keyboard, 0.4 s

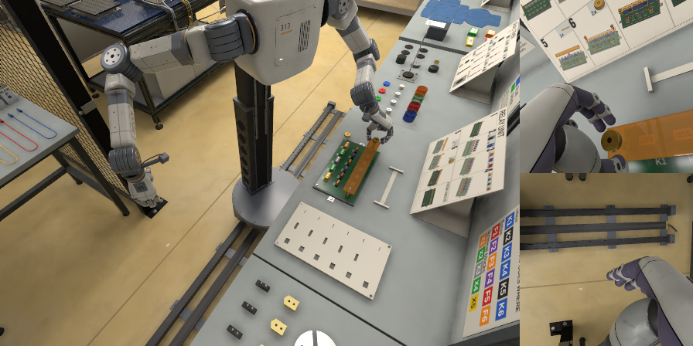R -401 809 604, -21 71 67, 21 71 -68, 96, tips 15 -12 123, 21 106 124, 4 106 125, -13 107 122, -28 104 102. L 467 823 843, 0 100 0, -98 0 22, 36, tips 15 -21 124, 24 -73 125, 7 -72 126, -10 -40 66, -22 -39 59. Base. Camera 910, -1 78 63, 100 2 0

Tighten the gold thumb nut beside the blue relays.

L> a1 r1 x9 thumb 0 -6 0 index 0 7 0 middle 0 8 0
